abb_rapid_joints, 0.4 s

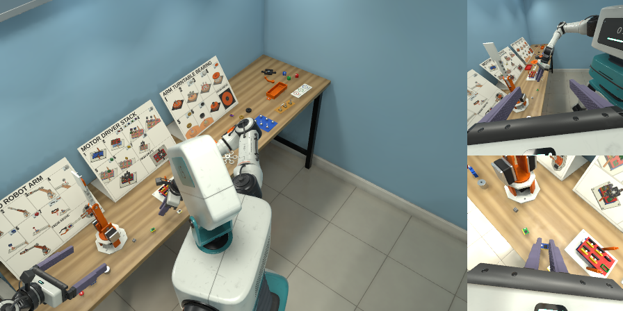R joints 74 79 -102 123 -130 45 44, 452 -315 60, 48 14 -87, 27 -96 0, 19. L joints 62 41 -37 86 -55 90 -54, 464 96 359, -20 -89 -41, -98 20 4, 128. Torso joints 377. Base. Camera -179 499 1403, 23 -65 -72, -96 -29 -4
T_ROB_R: MoveAbsJ [74.4,78.8,-101.7,122.5,-129.6,45.2,43.6], vmax, fine, tool0;
T_ROB_R: g_MoveTo 19.2;
T_ROB_L: MoveAbsJ [62.4,40.8,-37.2,85.6,-54.7,89.5,-54.2], vmax, fine, tool0;
T_ROB_L: g_MoveTo 128.0;
Set_torso [377.1];
Set_base [0.0,0.0,0.0];

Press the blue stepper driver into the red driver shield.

T_ROB_R: MoveAbsJ [79.0,82.4,-96.6,124.0,-122.0,52.5,43.2], vmax, fine, tool0;
T_ROB_R: g_MoveTo 10.2;
